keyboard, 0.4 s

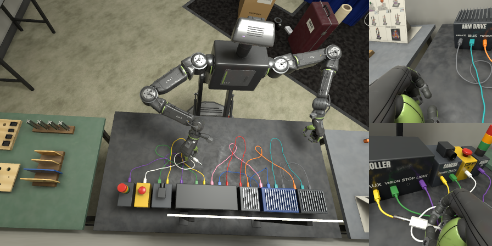R 110 1169 289, 27 92 -29, -74 1 -68, 0, tips 17 37 106, 19 52 108, 7 44 63, -10 42 57, -21 41 51. L 791 1142 413, -30 92 -24, -62 0 79, 5, tips 18 -32 107, 18 -61 108, 7 -44 74, -10 -40 66, -22 -39 60. Base. Camera 1258, 5 92 40, 100 -6 0

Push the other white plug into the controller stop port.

R> a11 f12 s31 e30 L> x1
